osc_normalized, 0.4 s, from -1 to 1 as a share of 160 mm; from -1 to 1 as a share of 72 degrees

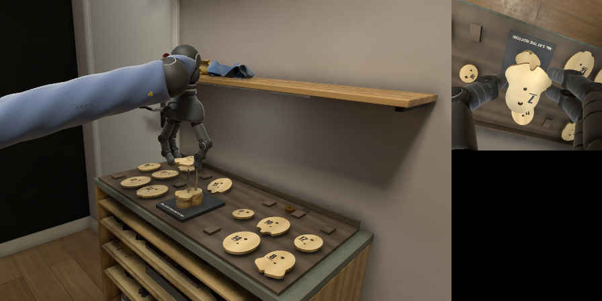R 877 -437 165, 2 0 -100, 2 100 0, 58, tips 0 -41 176, 15 40 178, -15 40 178. Base. Camera 193 -953 441, 83 47 -28, 50 -86 4

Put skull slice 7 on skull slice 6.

[0.002, 0.000, -0.041, 0.000, 0.000, 0.000, 0.43, 0.000, 0.000, 0.000, 0.000, 0.000, 0.000, 0.000, 0.000, 0.000, 0.000, 0.000, 0.000]
